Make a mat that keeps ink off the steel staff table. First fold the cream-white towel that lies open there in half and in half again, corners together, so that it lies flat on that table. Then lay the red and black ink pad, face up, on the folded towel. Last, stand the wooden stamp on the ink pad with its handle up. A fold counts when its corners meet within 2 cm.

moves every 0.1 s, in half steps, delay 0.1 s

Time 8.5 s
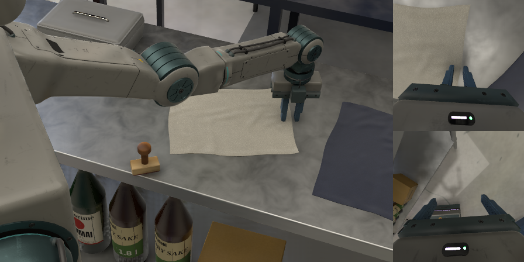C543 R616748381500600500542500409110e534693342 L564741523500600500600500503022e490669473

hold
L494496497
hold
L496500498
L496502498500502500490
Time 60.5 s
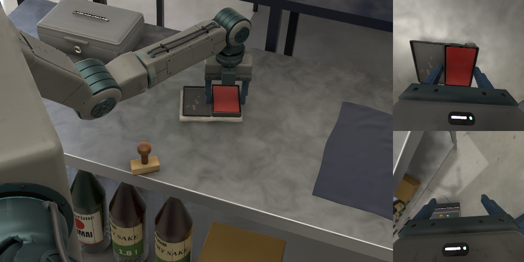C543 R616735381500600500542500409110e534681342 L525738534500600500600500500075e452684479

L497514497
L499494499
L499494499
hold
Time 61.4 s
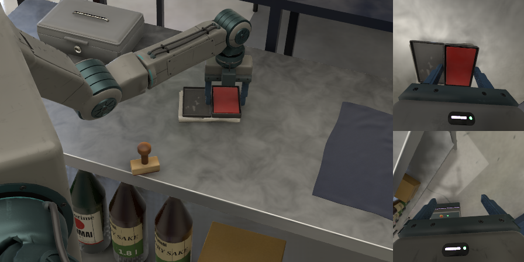C543 R616735381500600500542500409110e534681342 L525738534500600500600500500075e453684478

hold
hold
hold
L500496497
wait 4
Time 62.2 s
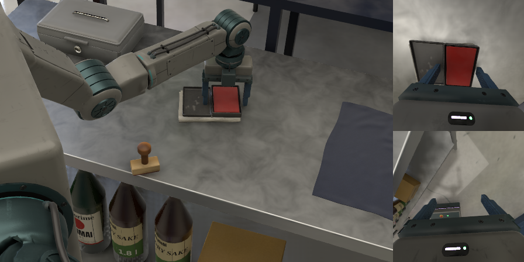C543 R616735381500600500542500409110e534681342 L525739534499600500600501500088e452685478

L497472497500500497472
L490448490499498499500
L471426469496496498500
L447418443492494500500
L420426413487492501500
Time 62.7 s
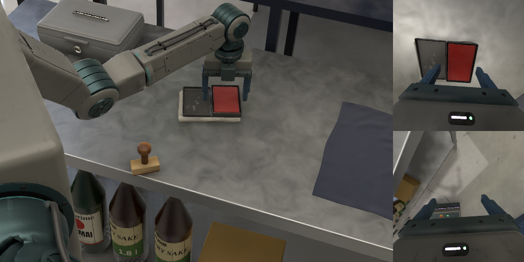C543 R616735381500600500542500409110e534681342 L524734533500600500600500500087e450685479

L402440392484490501500
L390452378482488501500
L387458373480488499500
L386460371477488499500
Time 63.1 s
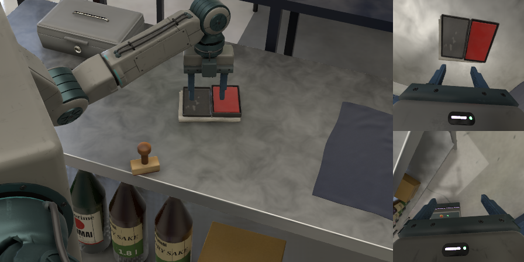C543 R616735381500600500542500409110e534681342 L512723520501600494600499505060e433691479

L387462373477488499500
L393464378480488499500
L400466386482490498500
L412472399485492498500
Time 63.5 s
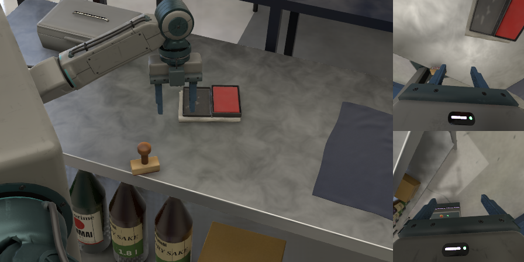C543 R616735381500600500542500409110e534681342 L493717499503598483599499513060e409691480

L425480414486494499500
L445494431
L462504448493496501500
L479506468
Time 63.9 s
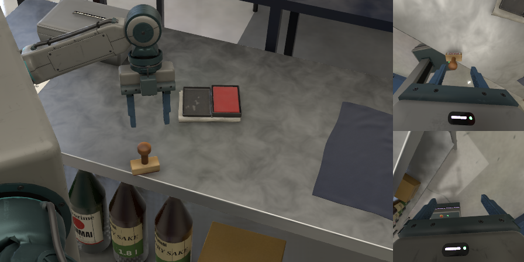C543 R616735381500600500542500409110e534681342 L480714485505597476599499517060e392685483

L489504483
hold
hold
hold
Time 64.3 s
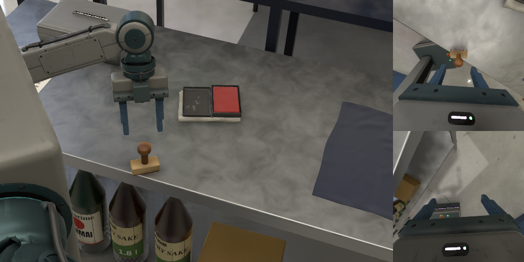C543 R616735381500600500542500409110e534681342 L478715481505597475598500518060e389685482

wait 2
L499516493
L500536489
L502554482
L502558482
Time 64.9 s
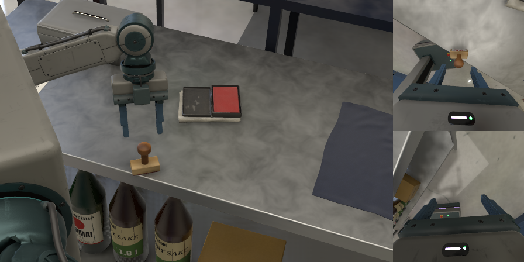C543 R616735381500600500542500409110e534681342 L478717481505597474598500518060e388686480

L502554482
L501544486
L500528489
hold
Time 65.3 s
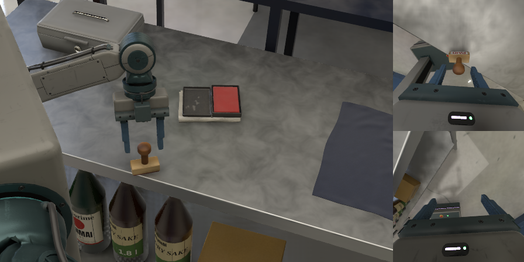C543 R616735381500600500542500409110e534681342 L478726478504597474598500518060e389692473

hold
L499498499500500500460
L499496499500500500460
L499496499500500500460
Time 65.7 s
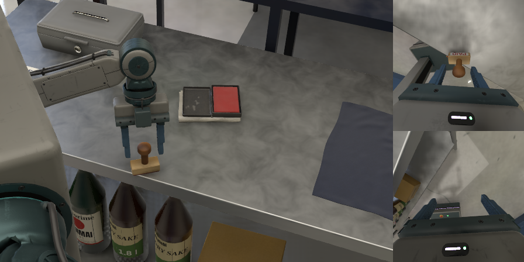C543 R616735381500600500542500409110e534681342 L478728478504597474598500518060e389693471

hold
L499496499501500499470
hold
hold
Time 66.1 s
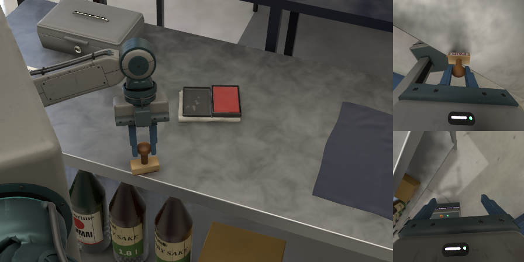C543 R616735381500600500542500409110e534681342 L478728478505597474598500518029e389693471

hold
hold
L500498497
hold
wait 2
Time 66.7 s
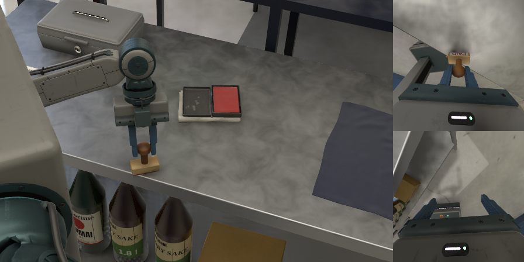C543 R616735381500600500542500409110e534681342 L478728478505597475598500518029e389693471

L499498499
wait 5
L500500500
hold
hold
hold
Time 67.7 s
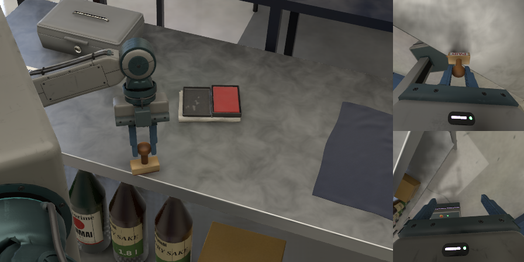C543 R616735381500600500542500409110e534681342 L478728478505597474598500518029e389693471

L500476500
L504452507500496500500
L524430529500482500500
L549424556500462500500
L573440582500442500500
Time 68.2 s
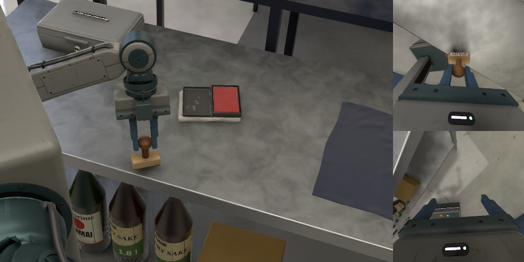C543 R616735381500600500542500409110e534681342 L479724478505597475598500519029e390691475

L589462603500428500500
L595480611500420500500
L595488611501416499500
L593492610501416499500
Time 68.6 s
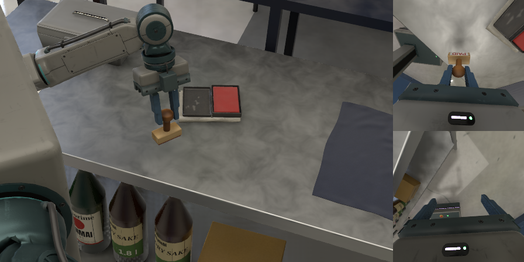C543 R616735381500600500542500409110e534681342 L492716494513597477585501553029e401688482

L592494608501416499500
L592494611501416499500
L593494613503416500500
L591496610503422500500
